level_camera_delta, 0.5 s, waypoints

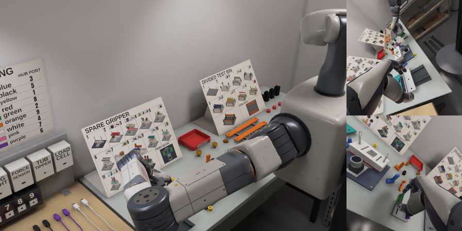R 311 968 1284, 0 100 0, -69 0 73, 18, tips 15 24 124, 15 69 125, 6 44 65, -9 41 57, -21 39 52. L -43 890 985, 0 100 0, -66 0 -75, 65, tips 15 -7 125, 24 -87 126, 7 -86 126, -10 -40 66, -21 -39 59. Base. Camera 1059, 0 50 87, 100 0 0

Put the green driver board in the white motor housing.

R379448458500501500486t501517496i503483495m500501499r499502498l500501499 L500500500500498500499t500500500i500500500m500500500r500500500l500500499 B500500500
